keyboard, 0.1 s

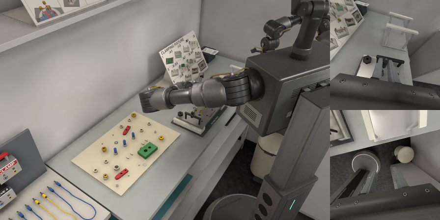R 563 843 1348, 0 100 0, 57 0 82, 44. L 253 920 1302, 48 54 69, 82 0 -57, 15. Base. Camera 1043, 0 63 78, 100 0 0

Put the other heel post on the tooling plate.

L> f5 x15
